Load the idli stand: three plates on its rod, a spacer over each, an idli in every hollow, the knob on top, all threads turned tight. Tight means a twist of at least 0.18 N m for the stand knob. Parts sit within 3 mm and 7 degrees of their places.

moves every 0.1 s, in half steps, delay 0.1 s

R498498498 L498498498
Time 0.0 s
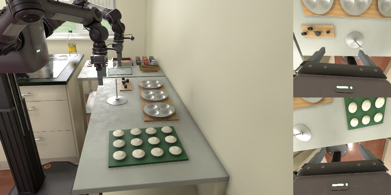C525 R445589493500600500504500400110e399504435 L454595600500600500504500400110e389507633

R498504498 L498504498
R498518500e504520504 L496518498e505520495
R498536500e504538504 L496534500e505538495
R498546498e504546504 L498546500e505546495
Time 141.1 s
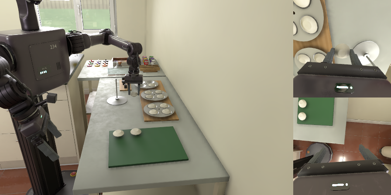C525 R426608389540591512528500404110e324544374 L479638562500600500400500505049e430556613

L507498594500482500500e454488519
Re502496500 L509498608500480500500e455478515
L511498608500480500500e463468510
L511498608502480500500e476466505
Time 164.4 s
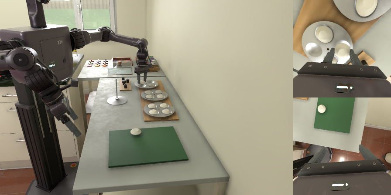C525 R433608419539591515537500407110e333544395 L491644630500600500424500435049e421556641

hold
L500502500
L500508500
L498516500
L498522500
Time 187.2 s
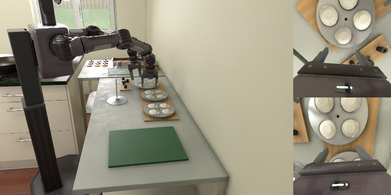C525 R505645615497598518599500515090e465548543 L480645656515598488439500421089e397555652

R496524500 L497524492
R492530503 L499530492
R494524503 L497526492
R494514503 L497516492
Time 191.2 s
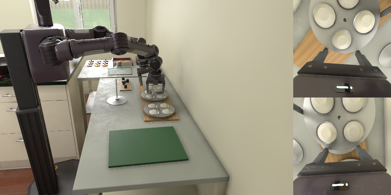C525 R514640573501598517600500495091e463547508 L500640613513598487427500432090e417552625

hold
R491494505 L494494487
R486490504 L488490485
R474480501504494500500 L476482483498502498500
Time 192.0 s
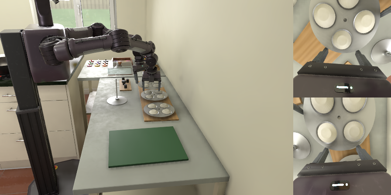C525 R505633570501598517600499498091e464542499 L490633609513598488429501430090e411548635

R419434481504490502500 L417434459496498498500e453468548
R417434481504490502500e492462449 L417434459496498498500e454456538
R417434479502490502500e488462453 L415434460498498500500e457446527
R415438480502490502500e487470457 L413440458498498500500e458450523
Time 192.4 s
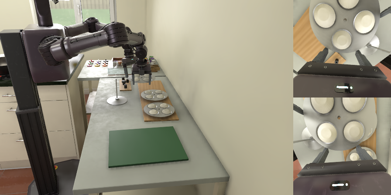C525 R489620565500598518600499502091e463534486 L472620603514598488432501426090e400541647

R411446478502488502500e487478457 L410448456496498498500e454454521
R407460477502488502500e487484459 L406460455496498500500e456462519
R402472475502488502500e489490461 L402472453498496500500e460478519
R404484475502488502500e492496465 L402486453498496498500e466494520
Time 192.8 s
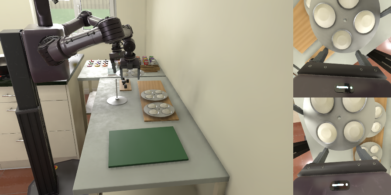C525 R471610558499598517600499507091e460528475 L452610595514598489436501423090e390530652

R409494476504488502500e493500471 L406494457496498498500e470502518
R421500483504490502500 L423498463496500500500e479502512
R440502489502492502500 L442502471498500500500
R463506496 L469508479
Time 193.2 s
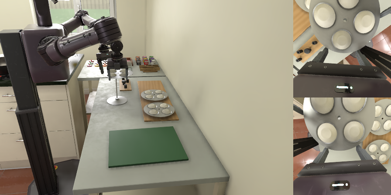C525 R455610552499598518599499512091e458527468 L434609588515598490440501420090e383529655

R484512504502494502500 L490512487
R493512507 L499510490496504498500
R493506507 L501506490
R491502507 L501504490
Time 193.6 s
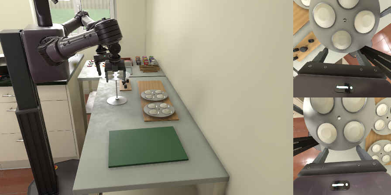C525 R452612552498599517599500513091e459529467 L431612587514598489441500419090e383530656

R491502505
L501500490
R493500507
hold
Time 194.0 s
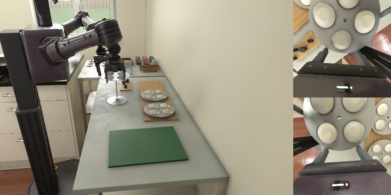C525 R452613551498599517599500513091e459529467 L431613587514598489441500419090e383531656

hold
hold
R495500505 L503498490
R495502505 L505502487
R495506505 L505506489
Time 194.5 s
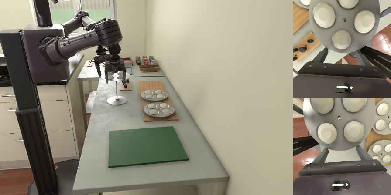C525 R452614551498599517599500513091e459529467 L431613587515598489441500419090e383531656

R493508507 L503508490
R493510507 L501508492
R493508507 L501508492
hold
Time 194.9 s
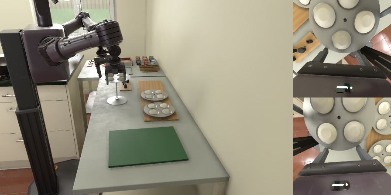C525 R453616551498599517599500513091e459530467 L431616587514598489441500419090e384532656

hold
R493498507 L501498490
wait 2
R493502507 L501502492
R493512507 L501512492
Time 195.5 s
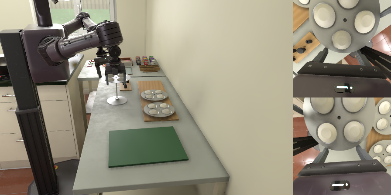C525 R453617551498599517599500513091e459531468 L431617587514598489441500419090e384533656

R493534507 L501532492
R493554507 L503554492
R493572507e514532515 L503572490e522532497
R493582507e514536518 L503580492
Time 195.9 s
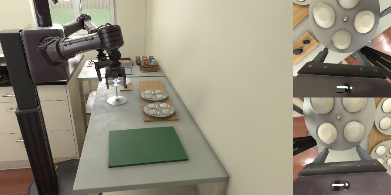C525 R452624551498599517599500513091e461535469 L431624587514598489441500420090e386537656

R493582507e514542516 L501582492
R493578507e512544517 L501580490
R493564507e510536513 L501564490
R491546507e506526515 L501544492
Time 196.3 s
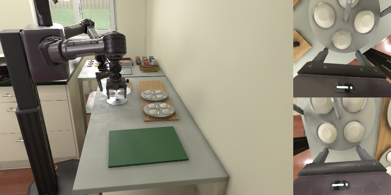C525 R453642551498599517599500513091e464543472 L432642587514598489441500420090e391545655

R491526507 L501526492
R493514505 L501512492
R496504502 L500502496
R500500496 L496500500
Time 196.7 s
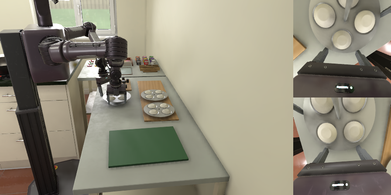C525 R453650551498598517599499513091e464547474 L431649587515598489441500420090e392549655

R505500487 L489500509
R508500479 L486500518
R506494483 L490496515
R501488492 L495488507
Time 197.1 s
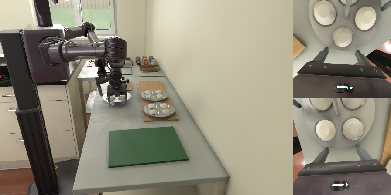C525 R454650549497598518599500515090e464547471 L430649589515598488439500421089e388550657

R501472494 L497468506
R503454492502500500500 L498452514500502498491
R505432491510498503500 L514448533493502493500
R505418491517496504500e472472435 L534452550486504485477e417486534
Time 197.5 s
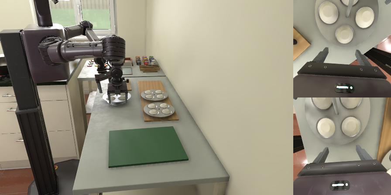C525 R455644547497598519599500515090e462544467 L429643591516598488439500421089e384547659

R504414498525494505500e463478426 L554470566482506480500
R502418504533492506500 L569488574479506474476
R502424504535492508500 L578498580477506473500
R502428504533492508500 L576498578479506472486
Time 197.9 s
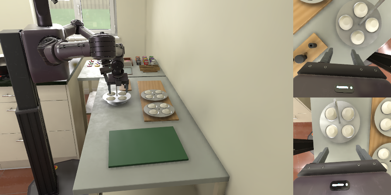C525 R456626546493593537598500519090e454541450 L441637605529592474436499423052e365548666

R502428504535492508500 L571496574479506474500
R500428502535492508500 L564498567481506476497e494512501
R500436502529492507500 L544510547488504481500
R500448502523494505500 L523522524493502491500
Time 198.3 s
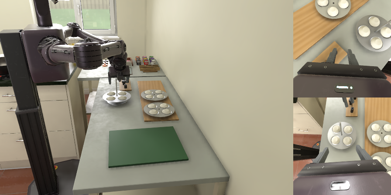C525 R457610547484580559597500525090e444545435 L457637621543580459432499427035e358552667

R500468500515496504500 L507524507498500496500
R500484500508498503500 L500516500500500498500
R498494500 L498508498
L498504498
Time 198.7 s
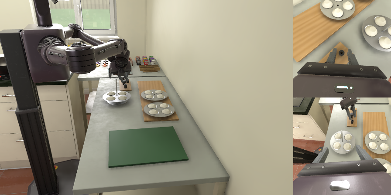C525 R457602548480571567596500528090e440546431 L460641625547576456431500428035e359554667

hold
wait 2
R498498498
hold
L502498498
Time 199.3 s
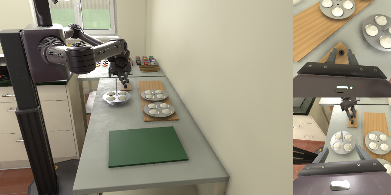C525 R457602548480571567596500528090e439546431 L460642625547576456431500427035e360554667

hold
hold
hold
L500504498
L500510498
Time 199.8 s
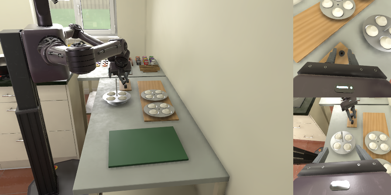C525 R457602548480571567596500528090e439546431 L461642625547576456431500427035e360554667

L500520498
L500528498
L500524500
L498514500
